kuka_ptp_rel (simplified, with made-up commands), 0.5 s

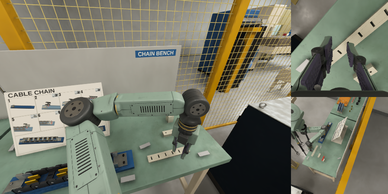R joints -17 104 70 129 67 97 -65, 445 -260 71, 1 2 -100, 77 64 2, 27. Torso joints 610. Base. Head -20 31. Camera 241 -31 502, 80 -29 -52, -34 -94 0

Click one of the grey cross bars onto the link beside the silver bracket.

PTP_REL {A1 19.69, A2 -3.46, A3 5.41, A4 -13.18, A5 7.01, A6 1.20, A7 34.84}
SET_torso({t1 -1.5})
